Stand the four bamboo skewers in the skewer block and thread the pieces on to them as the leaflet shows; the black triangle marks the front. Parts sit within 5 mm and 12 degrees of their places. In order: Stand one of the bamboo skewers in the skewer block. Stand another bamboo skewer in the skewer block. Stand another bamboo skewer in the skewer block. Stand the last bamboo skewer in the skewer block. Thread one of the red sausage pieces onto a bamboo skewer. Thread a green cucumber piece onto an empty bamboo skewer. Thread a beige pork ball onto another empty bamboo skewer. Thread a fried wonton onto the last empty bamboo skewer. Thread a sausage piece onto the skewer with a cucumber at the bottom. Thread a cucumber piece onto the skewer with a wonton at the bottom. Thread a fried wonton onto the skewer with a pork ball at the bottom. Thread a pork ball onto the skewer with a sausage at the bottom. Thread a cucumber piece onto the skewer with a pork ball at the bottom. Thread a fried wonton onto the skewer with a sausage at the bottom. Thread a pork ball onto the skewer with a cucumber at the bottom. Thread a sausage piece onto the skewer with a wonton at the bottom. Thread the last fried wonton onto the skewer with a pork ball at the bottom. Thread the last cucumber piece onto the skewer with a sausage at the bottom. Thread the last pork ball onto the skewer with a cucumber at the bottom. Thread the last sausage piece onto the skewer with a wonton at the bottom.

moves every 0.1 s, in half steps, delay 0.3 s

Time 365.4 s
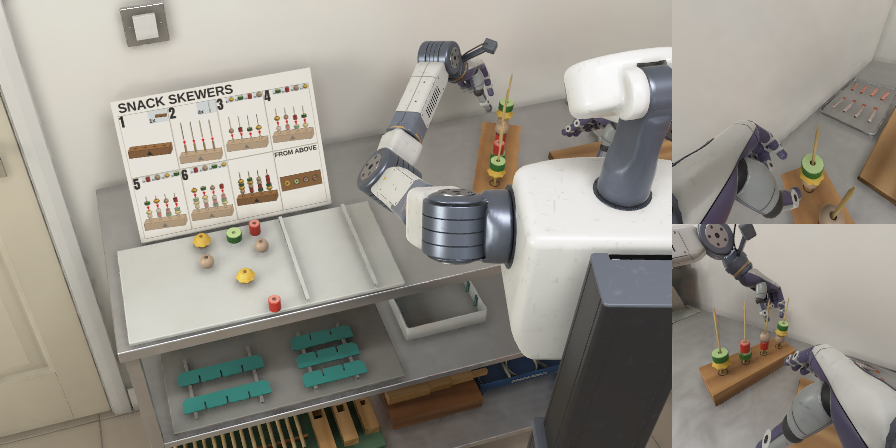C544 R624774594452588498470486594096t515488623i521606624m504606625r487607622l472604602e723731525 L581776644549587490479501402025t515481624i515425626m506457574r490459565l479460558e521757551

L493496499
L497498500
hold
hold
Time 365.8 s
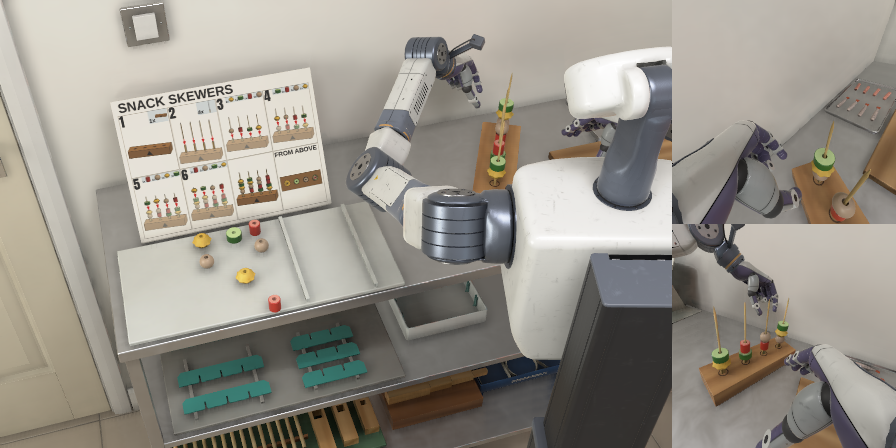C544 R624774594452588498470486594096t515488623i521606624m504606625r487607622l472604602e723731525 L575773643549587490479501402025t515481624i515425626m506457574r490460566l478460559e516756550

hold
L493500499t501504500i500497500
L484498496
L474498492t500503500
L467498488500498500500
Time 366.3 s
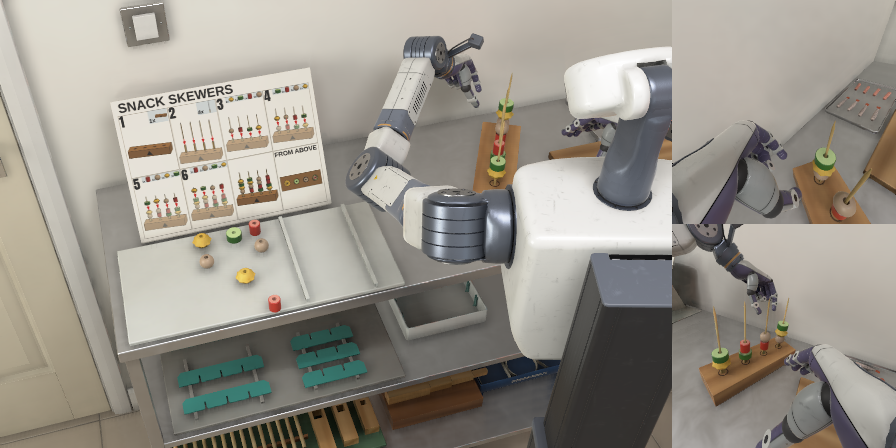C544 R624774594452588498470486594096t515488623i521606624m504606625r487607622l472604602e723731525 L575773643549587490479501402025t515481625i515425626m506457574r490460566l479460559e516756550

L459498485i500499500
L449496481500498500500
L439496474500496500500
L430498468499494501500
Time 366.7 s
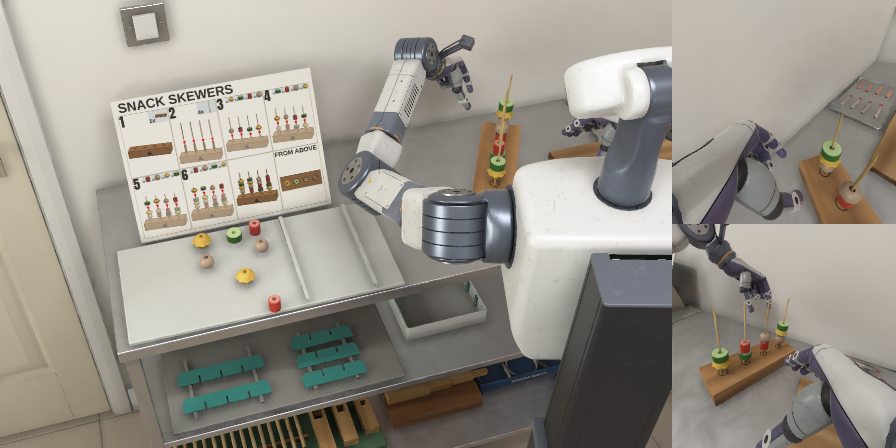C544 R624774594452588498470486594096t515488623i521606624m504606625r487607622l472604602e723731525 L569772641549587491480501402030t515484625i515422626m506456574r490460566l479460559e512756549

L426496461
L429496456499496499500
L431498447499494499500
L434498444500494500500
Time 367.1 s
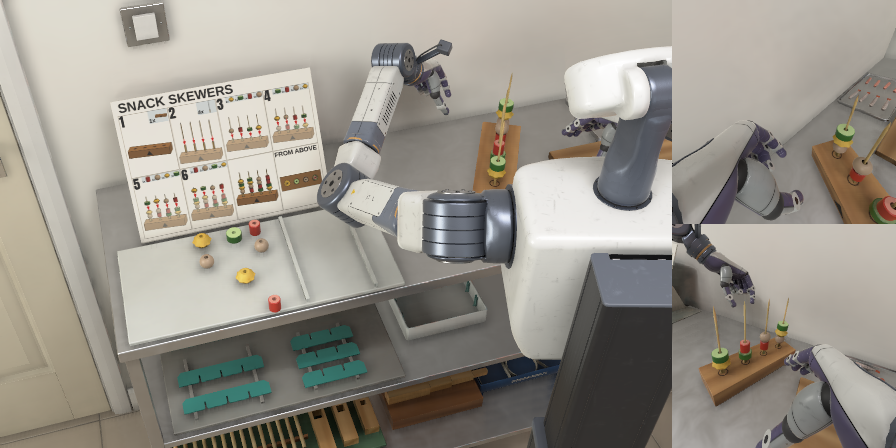C544 R624774594452588498470486594096t515488623i521606624m504606625r487607622l472604602e723731525 L555771635548587492483500401030t515485625i515422626m506456574r490460566l479460559e503758542

L437498439500496500500
L438500437500496500500
L438500434499494499500
L438498431499494499500e438484423
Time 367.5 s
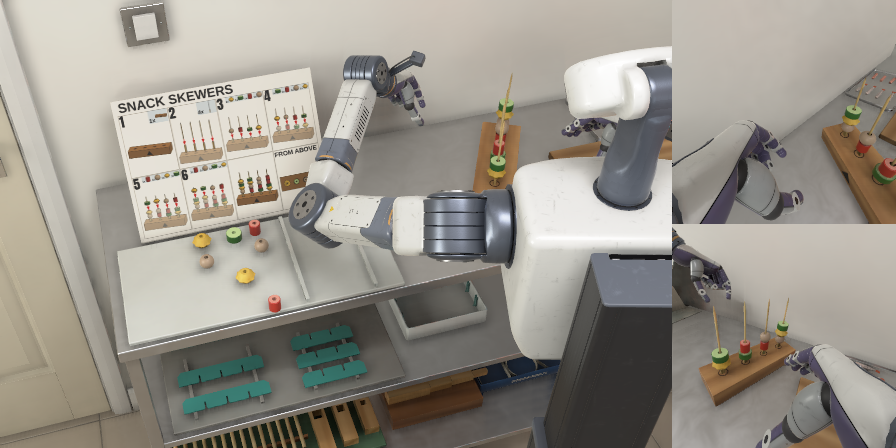C544 R624774594452588498470486594096t515488623i521606624m504606625r487607622l472604602e723731525 L540771623549587494488501401030t515485625i515422626m506456574r490460566l479460559e490761531

L441498429500494500500
L443498430500494500500
L443500430499494499500
L438500431497492500500
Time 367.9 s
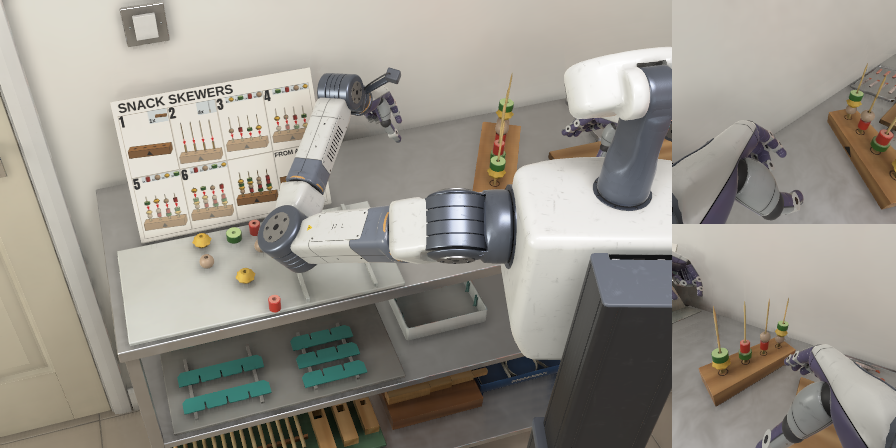C544 R624774594452588498470486594096t515488623i521606624m504606625r487607622l472604602e723731525 L527771609550587497492501400030t515485625i515422626m506456574r490460566l479460559e477759515

L437500433499492501500e461456409
L436498434500492500500e482490415
L434502436499488499500e500520419
L434508439499484499500
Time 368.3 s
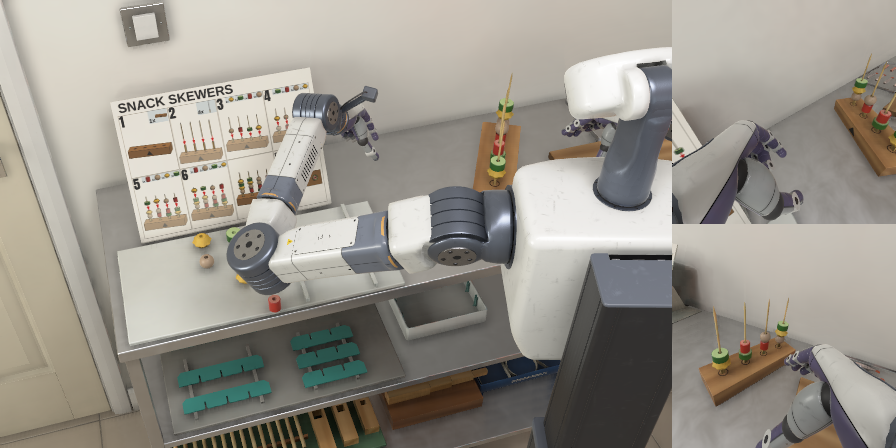C544 R624774594452588498470486594096t515488623i521606624m504606625r487607622l472604602e723731525 L512770592549587500499501400030t515485625i515422626m506456574r490460566l479460559e464750491

L431508439497480500500
L433510437499478501500
L431514436499474501500
L430518437499472499500
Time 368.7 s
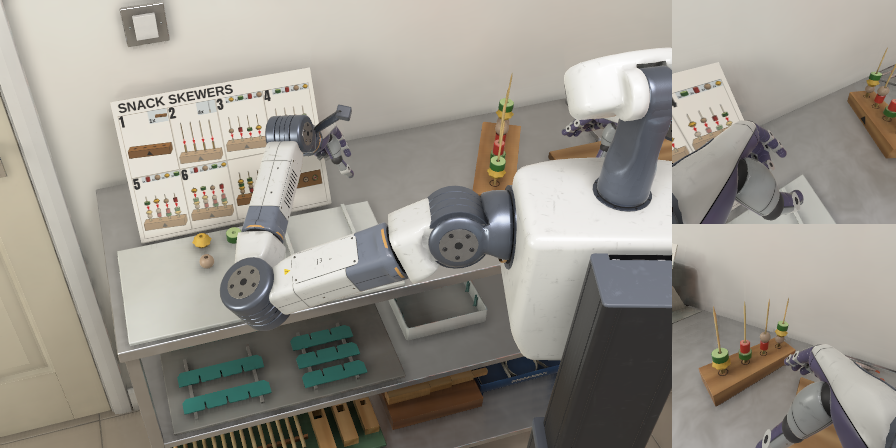C544 R624774594452588498470486594096t515488623i521606624m504606625r487607622l472604602e723731525 L500771580550587505508501400031t515485625i515422626m506456574r490460566l479460559e465754477

L430522440499470499500
L430524443497468500500
L431524441497470500500
L436522440500472500500
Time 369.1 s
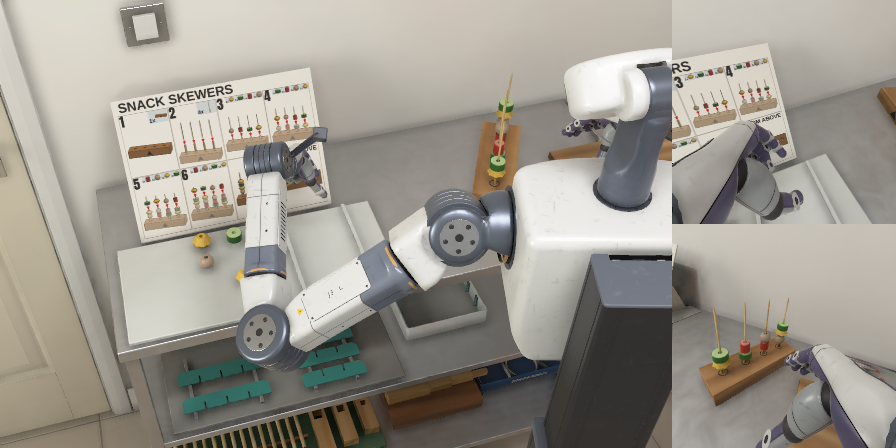C544 R624774594452588498470486594096t515488623i521606624m504606625r487607622l472604602e723731525 L483774566548586516531501405030t515485625i515422626m506456574r490460566l479460559e474765458

L437524441500474500500
L437526441499476501500
L437528444497480500500
L441528448499484499500
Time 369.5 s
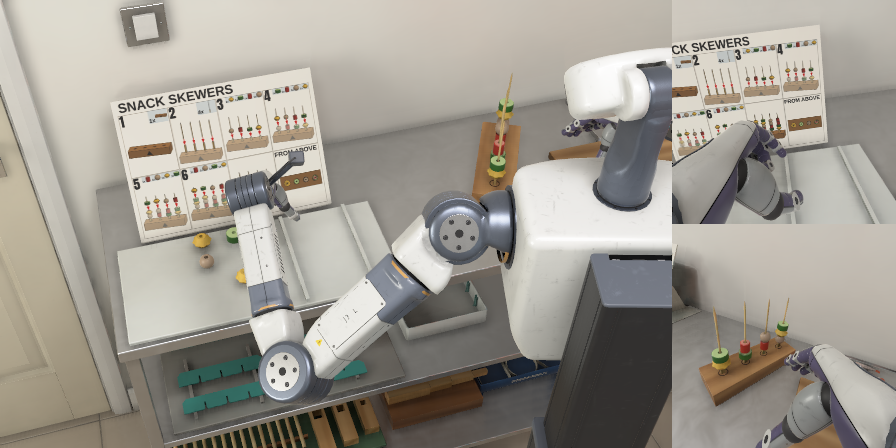C544 R624774594452588498470486594096t515488623i521606624m504606625r487607622l472604602e723731525 L470778555544586525548501412031t515485625i515422626m506456574r490460566l479460559e481769450

L443532450500490500500
L446536453500494500500
L454540458500496500500
L464540468
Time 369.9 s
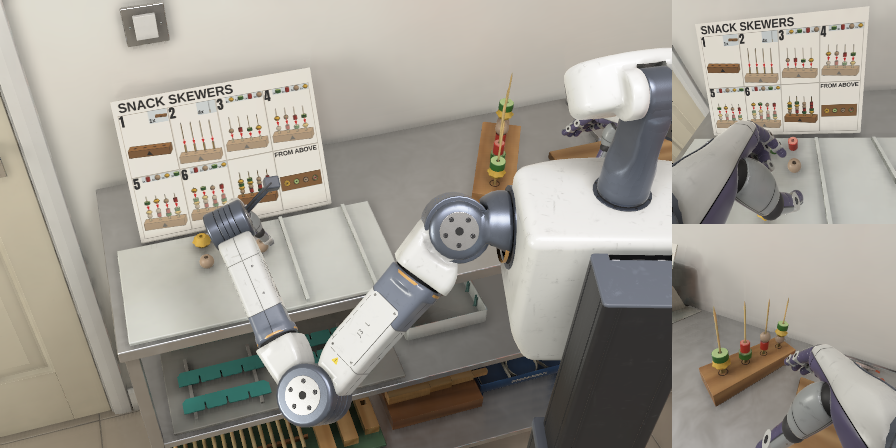C544 R624774594452588498470486594096t515488623i521606624m504606625r487607622l472604602e723731525 L457783543540586530560500420030t515485625i515422626m506456574r490460566l479460559e488772442

L476538479499498501500
L486534486
L493526493
L496520496
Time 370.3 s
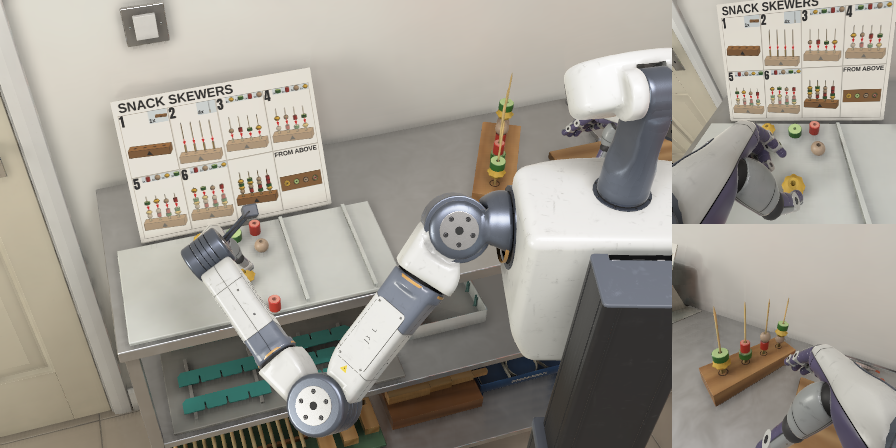C544 R624774594452588498470486594096t515488623i521606624m504606625r487607622l472604602e723731525 L448792535540586531562500421030t515485625i515422626m506456574r490460566l479460559e492774439

hold
L500504500
hold
hold
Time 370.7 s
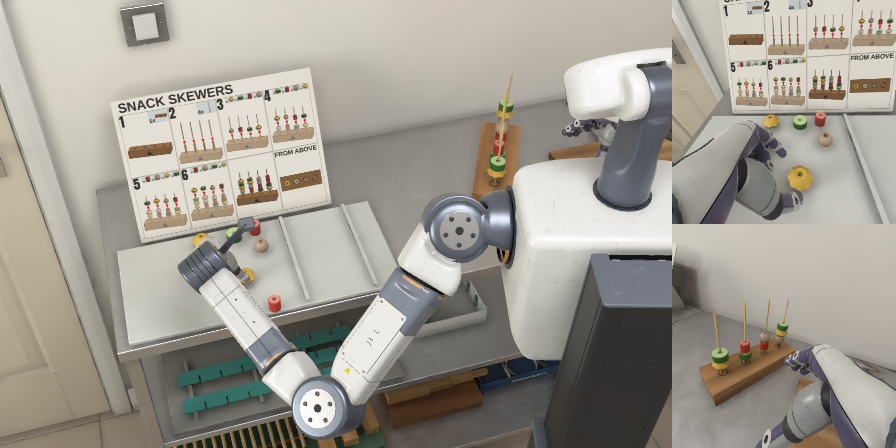C544 R624774594452588498470486594096t515488623i521606624m504606625r487607622l472604602e723731525 L446797533539587531562500422030t515485625i515422626m506456574r490460566l479460559e494775438

L501502501
L503508503
L506512506
L507516507
L509518508
L510520507
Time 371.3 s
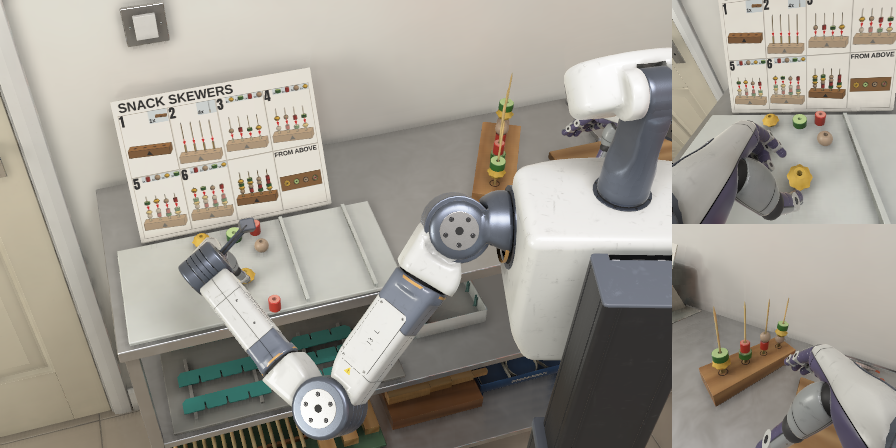C544 R624774594452588498470486594096t515488623i521606624m504606625r487607622l472604602e723731525 L447798534539587531562500422030t515485625i515422626m506456574r490460566l479460559e494775438

L510518507
L507516507
L506512506
L503510503
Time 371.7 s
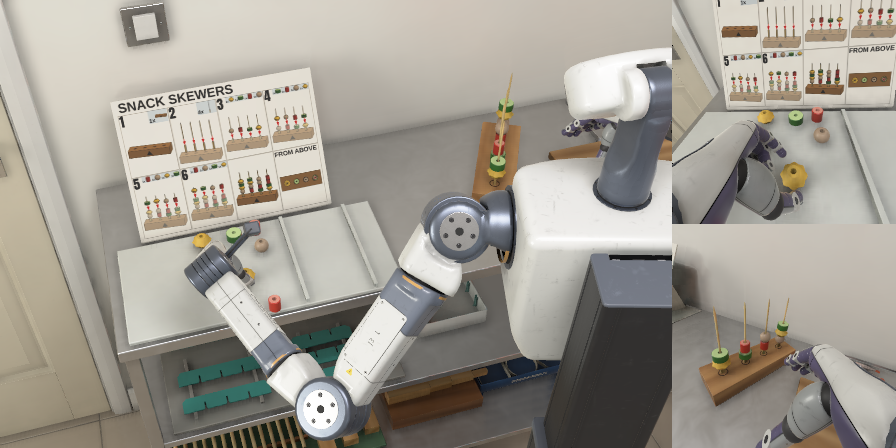C544 R624774594452588498470486594096t515488623i521606624m504606625r487607622l472604602e723731525 L448802535539587531562500422030t515485625i515422626m506456574r490460566l479460559e496777439

hold
hold
hold
Lt500495500i500505500
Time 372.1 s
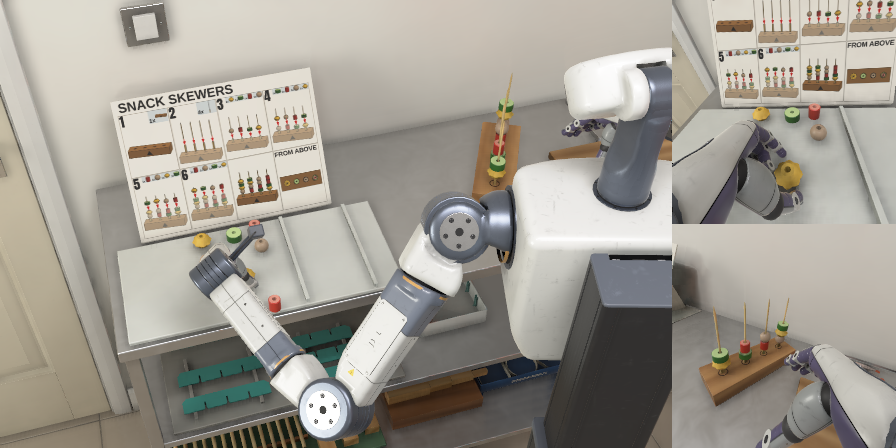C544 R624774594452588498470486594096t515488623i521606624m504606625r487607622l472604602e723731525 L450805537539587531562500422030t515485625i515422626m506456574r490460566l479460559e497778439

hold
Lt500495500i500505500
Lt500495500i500505500
Lt500496500i500505500
Lt500496500i500506500
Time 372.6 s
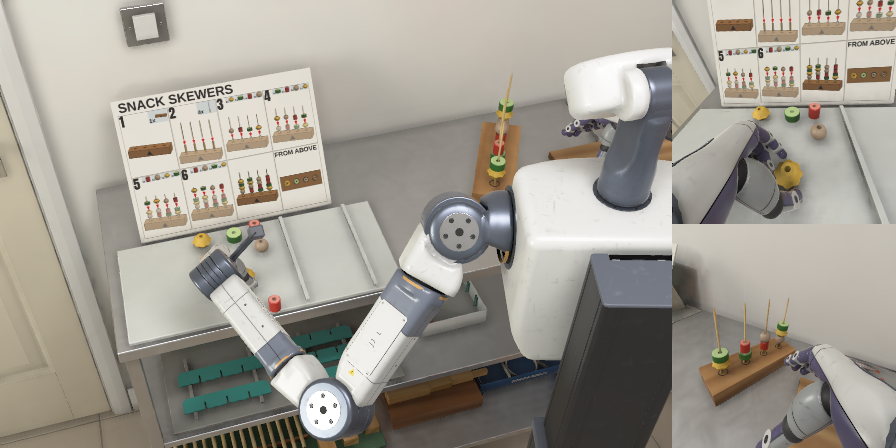C544 R624774594452588498470486594096t515488623i521606624m504606625r487607622l472604602e723731525 L450805536539587531562500422026t515481625i515425626m506456574r490460566l479460559e497778439

Lt500495500i500506500
Lt500495500i500506500
Lt500495500i500506500
Lt500496499i500505499
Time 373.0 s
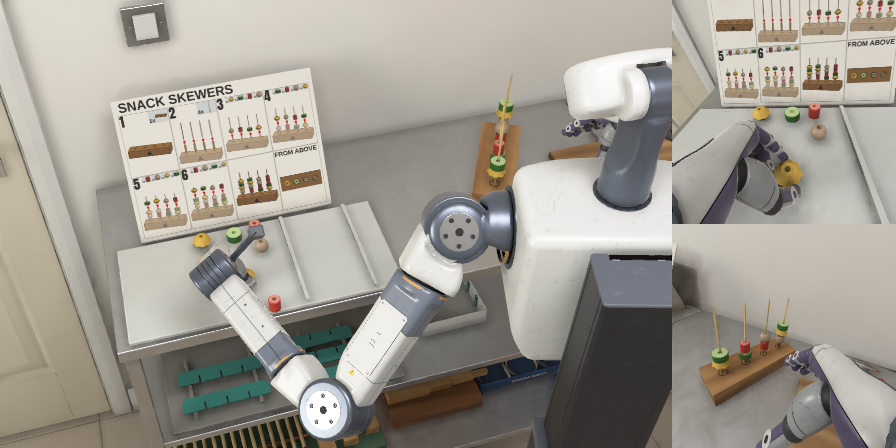C544 R624774594452588498470486594096t515488623i521606624m504606625r487607622l472604602e723731525 L450805536539587531562500422018t515477625i516431626m506456574r490460566l479460559e497778439

Lt500494498i500506498m500500497r500500497l500500498
hold
Lt500491498i501509498m500500497l501500497
Lm500500497r500500497
Lm500500497l501499498
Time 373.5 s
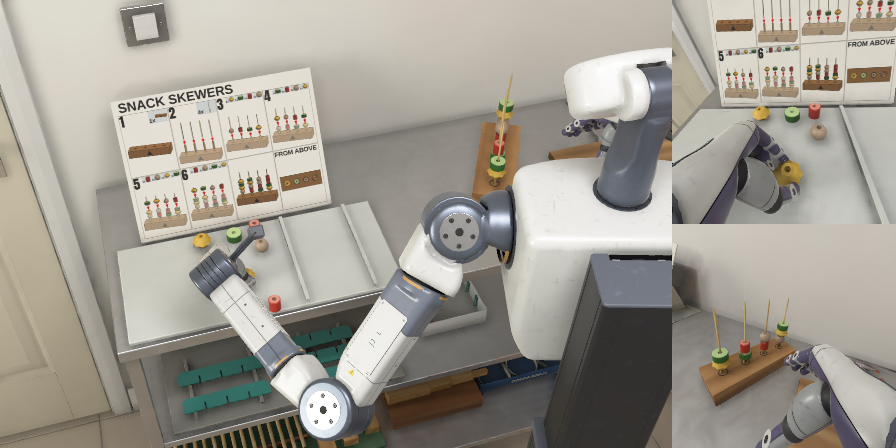C544 R624774594452588498470486594096t515488623i521606624m504606625r487607622l472604602e723731525 L450805536539587531562500422014t515474625i515434626m506456572r490460564l478460558e497778439

hold
Lm500500497r500499498l500499498
L500496500
L500486500
L501472501
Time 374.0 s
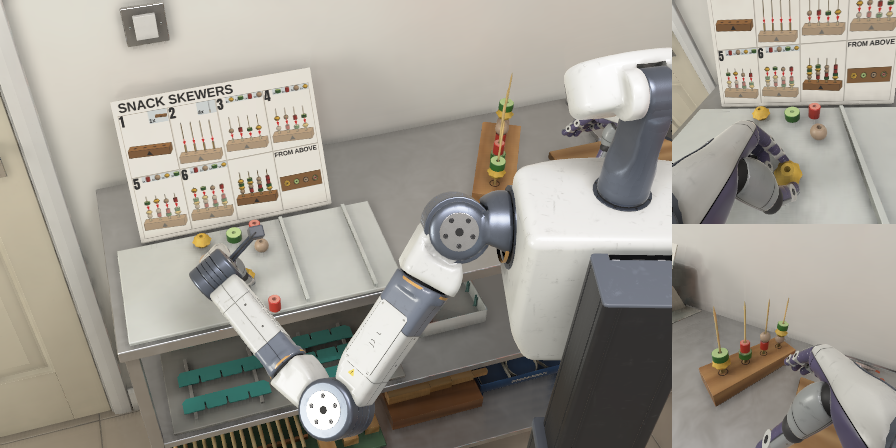C544 R624774594452588498470486594096t515488623i521606624m504606625r487607622l472604602e723731525 L450805536539587531562500422014t515474624i515435626m506456569r490460561l479460555e497778439

L501460501
L506452508
L512450520500504500500
L525450538500508500500
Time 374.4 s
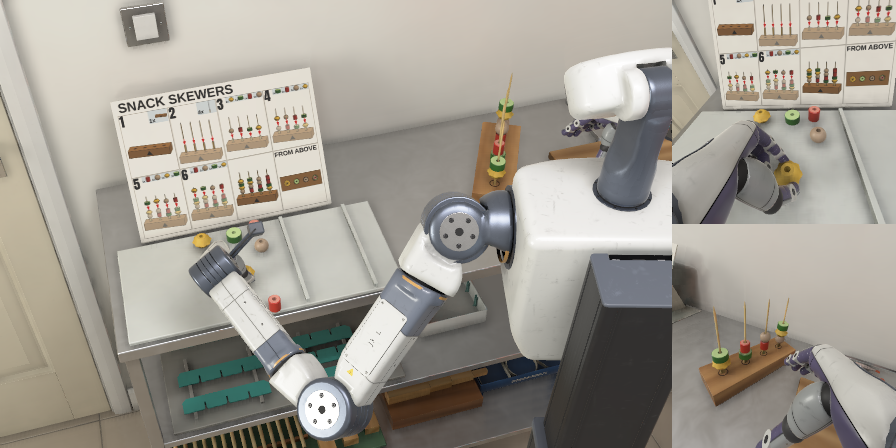C544 R624774594452588498470486594096t515488623i521606624m504606625r487607622l472604602e723731525 L450802537539587531562500422014t515474624i515435626m506456566r490459560l479459554e496777439

L538448559500512500500
L549450573500516500500e454480539
L555458579500518500500
L559466574501518499500
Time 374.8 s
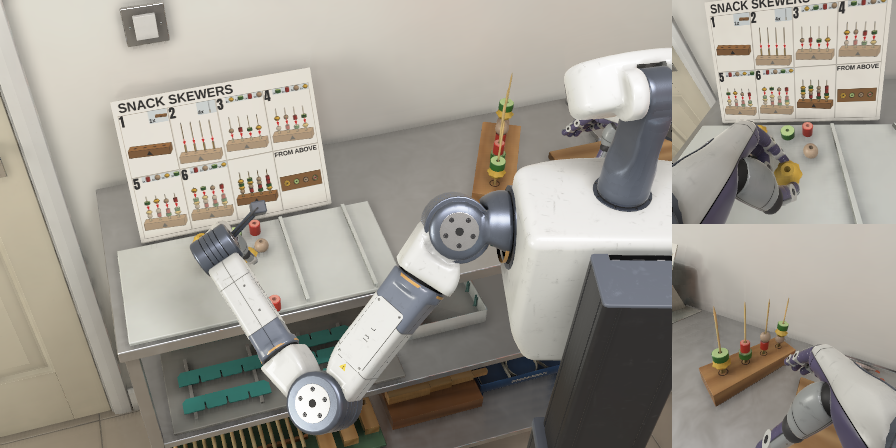C544 R624774593452588498470486594096t515488623i521606624m504606625r487607622l472604602e723731525 L453791541540587530560500420014t515474624i515435626m506456566r490459560l479459554e491774441

L562472563501518499500
L563476556500518500500
L566478556500520500500
L569482556501522499500
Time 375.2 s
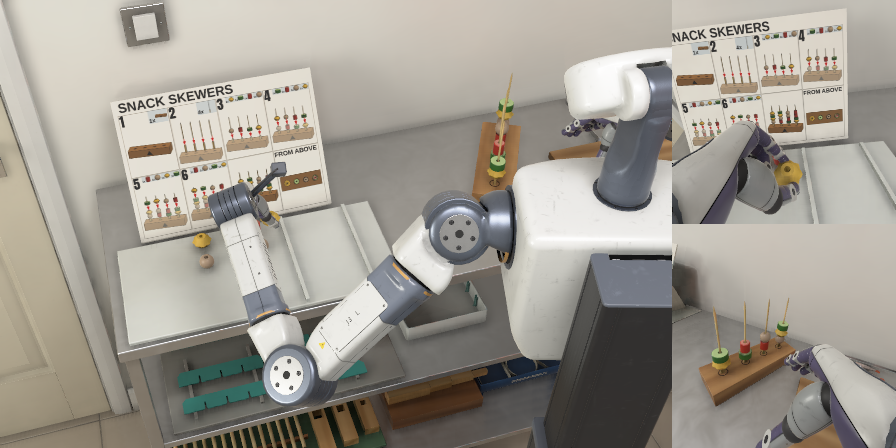C544 R624774594452588498470486594096t515488623i521606624m504606625r487607622l472604602e723731525 L464782557543587524549500413014t515474624i515435626m506456566r490459560l479459554e481770451

L570484557501522499500
L567484557500522500500
L570482557500522500500
L573482557501522499500
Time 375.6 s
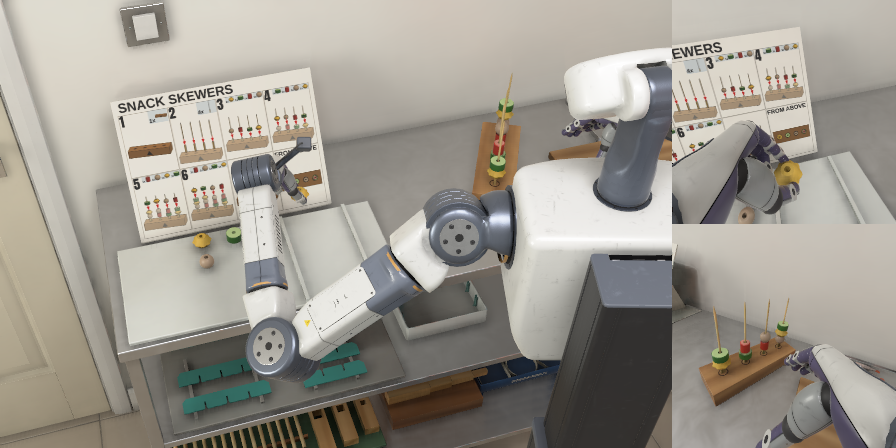C544 R624774594452588498470486594096t515488623i521606624m504606625r487607622l472604602e723731525 L479777569546587518536500407013t515474624i515435626m506456566r490459560l479459554e475767461

L576482554501524499500
L573480554501524501500
L570478554501522501500
L569476553501520499500
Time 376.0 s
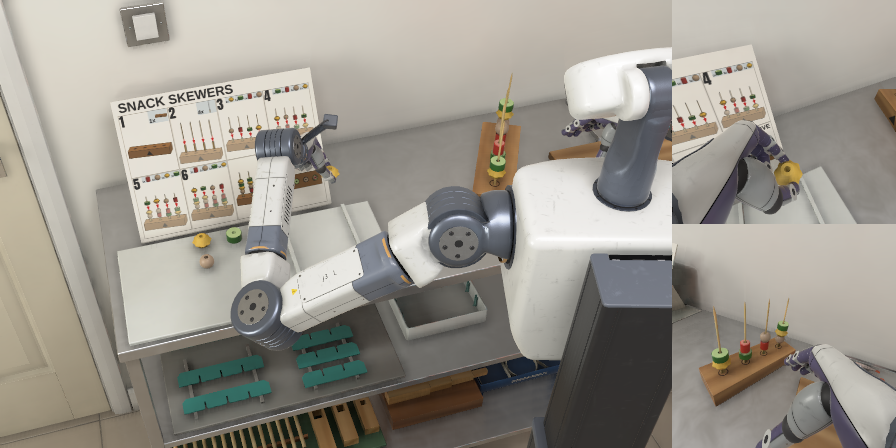C544 R624774594452588498470486594096t515488623i521606624m504606625r487607622l472604602e723731525 L494774581549587509519500402013t515474624i515435626m506456566r490459560l479459554e468760474

L570474554501522499500
L571472556501524499500
L573470554501522499500
L573470554500522500500
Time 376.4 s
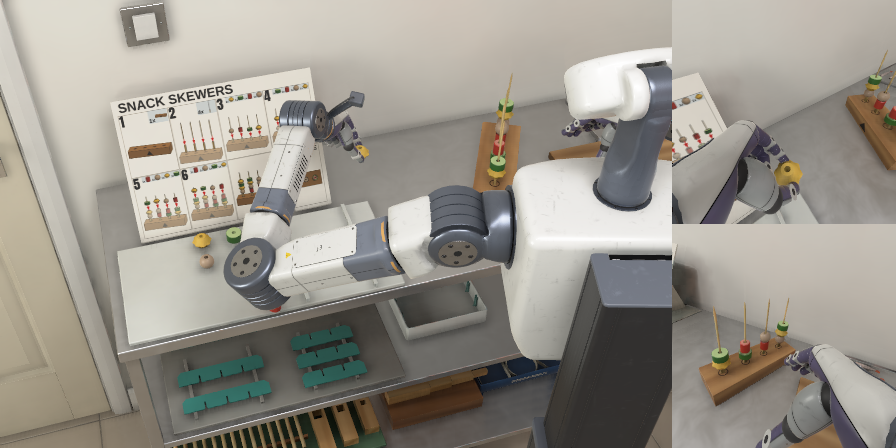C544 R624774594452588498470486594096t515488623i521606624m504606625r487607622l472604602e723731525 L510769592549587501503500400013t515474624i515435626m506456566r490459560l479459554e465753491

L570472551500522500500
L571472550501522499500
L573474549501522499500
L574474550501522501500
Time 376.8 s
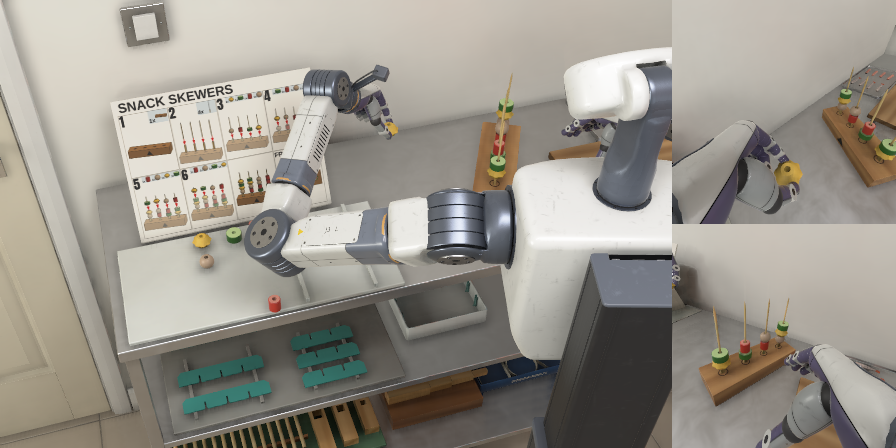C544 R624774594452588498470486594096t515488623i521606624m504606625r487607622l472604602e723731525 L525763604549587492485500401013t515474624i515435626m506456566r490459560l479459554e473756512

L574474547501522501500
L576476543500520500500
L575478540500520500500
L577482539501520499500
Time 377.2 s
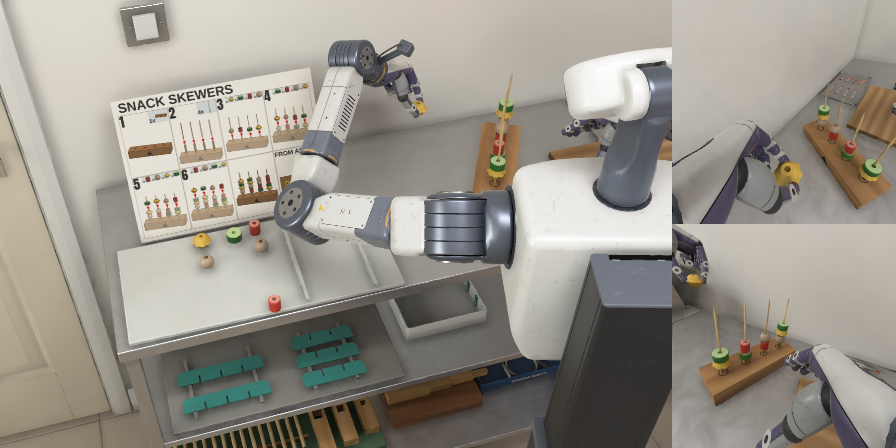C544 R624774594452588498470486594096t515488623i521606624m504606625r487607622l472604602e723731525 L541757614547587484469500405013t515474624i515435626m506456566r490459560l479459554e486755530

L580482539501520499500
L578484537501520501500
L575484532501516501500
L567490523500510500500
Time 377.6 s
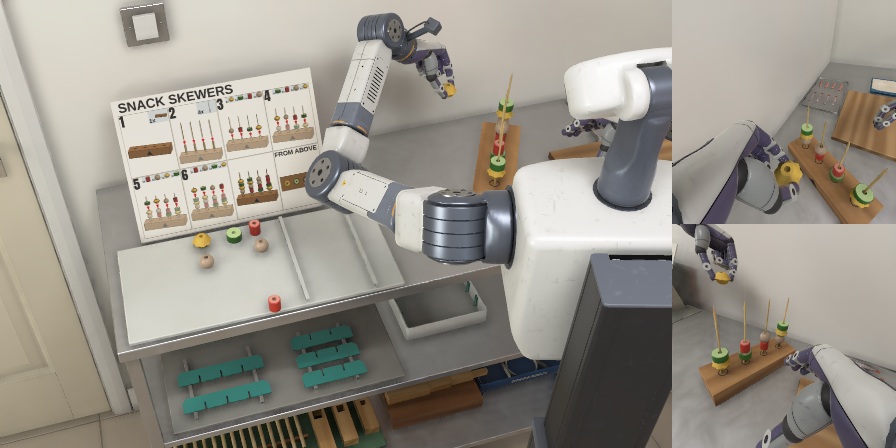C544 R624774594452588498470486594096t515488623i521606624m504606625r487607622l472604602e723731525 L557753623544587477454500411013t515474624i515435626m506456566r490459560l479459554e499751545

L555494512
L541500504501502499500
L531502497
L518504496
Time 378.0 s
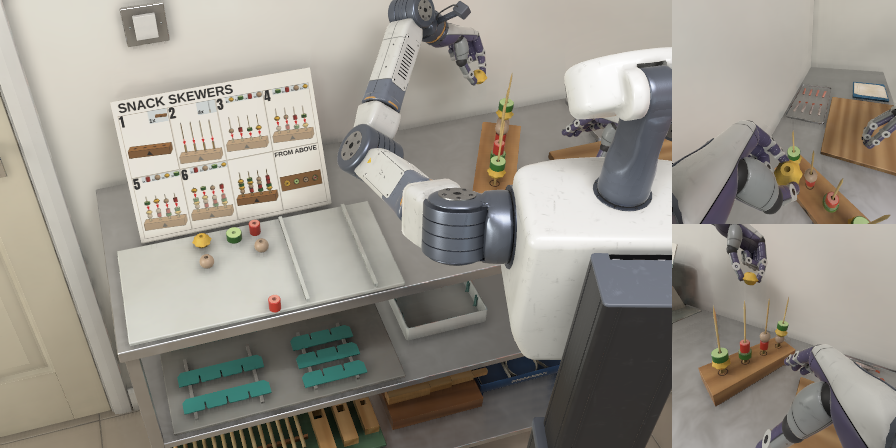C544 R624774594452588498470486594096t515488623i521606624m504606625r487607622l472604602e723731525 L573750630541587472443500418013t515474624i515435626m506456566r490459560l479459554e514744555

L508502497
hold
hold
L507500498
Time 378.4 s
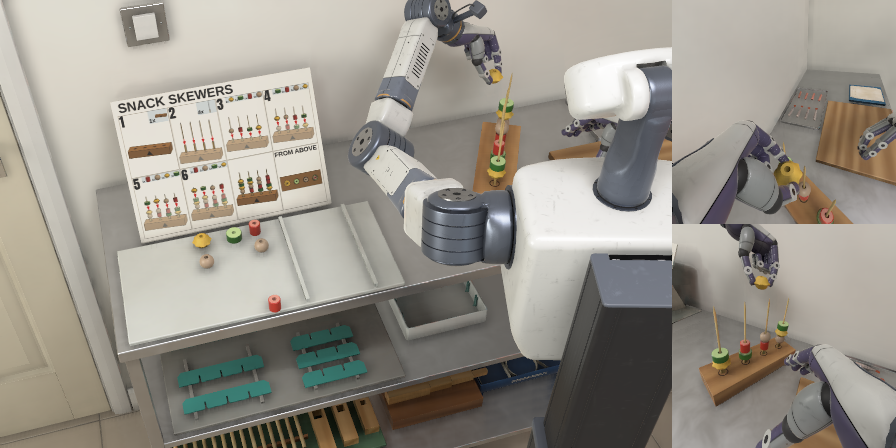C544 R624774594452588498470486594096t515488623i521606624m504606625r487607622l472604602e723731525 L580750630541587472442500418013t515474624i515435626m506456566r490459560l479459554e517744556

L514500497
L524500495
L527502495
L525504494
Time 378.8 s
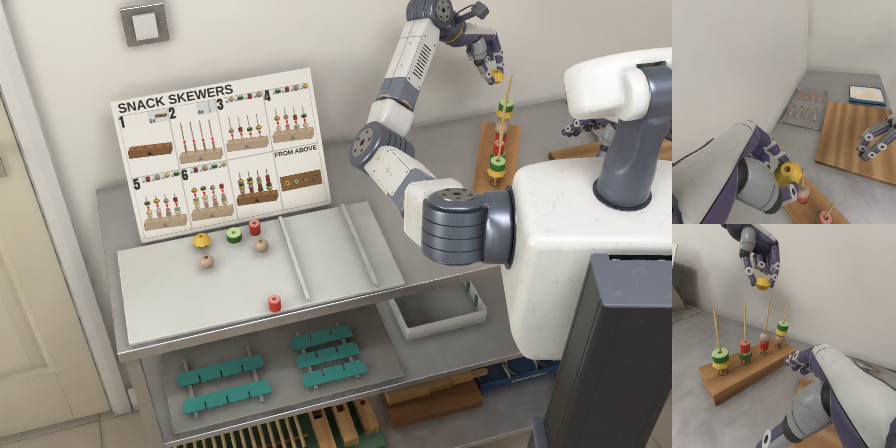C544 R624774594452588498470486594096t515488623i521606624m504606625r487607622l472604602e723731525 L582750629541587472442501418013t515474624i515435626m506456566r490459560l479459554e518745556

L521504495
L514506497
L507508498
L500510500t502492499r500499499
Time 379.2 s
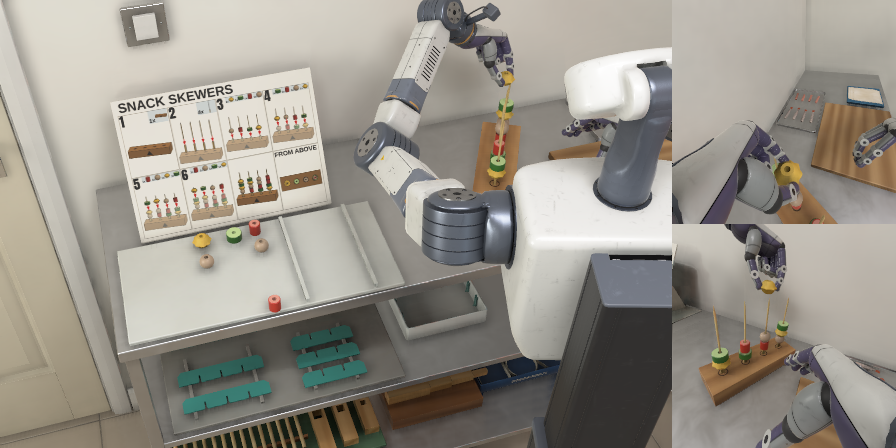C544 R624774594452588498470486594096t515488623i521606624m504606625r487607622l472604602e723731525 L587751628541587472442500418013t515474624i515435626m506456566r490459560l479459554e520745556

L499510501
L499512501
L500514500
L501516501
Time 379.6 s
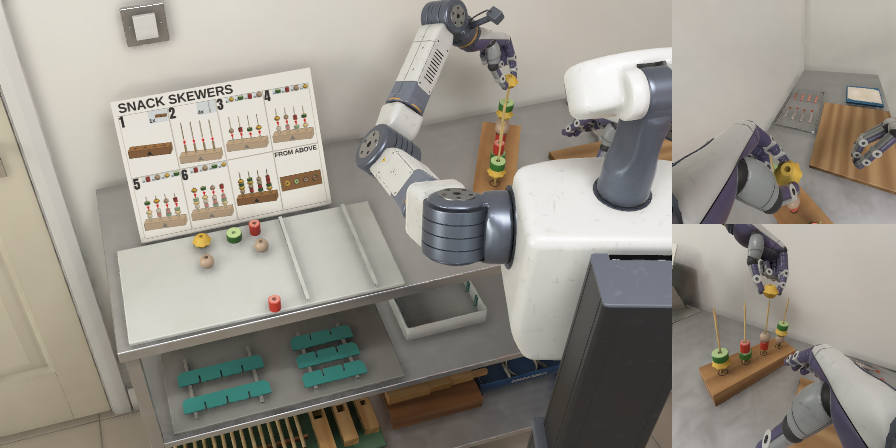C544 R624774594452588498470486594096t515488623i521606624m504606625r487607622l472604602e723731525 L588752628541587472442500418013t515474625i515435626m506456566r490459559l479459554e521747556

L501514501
L500514500
L499512499
L499512499t499492498
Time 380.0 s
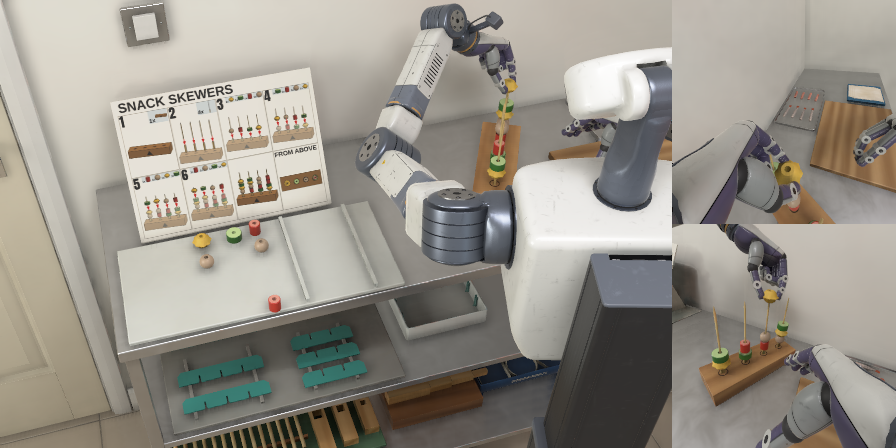C544 R624774594452588498470486594096t515488623i521606624m504606625r487607622l472604602e723731525 L588755628541587472442501418013t516474625i515435626m506456566r490458559l479459554e521748556

L500512500
L501514501
L501512501
L500508500
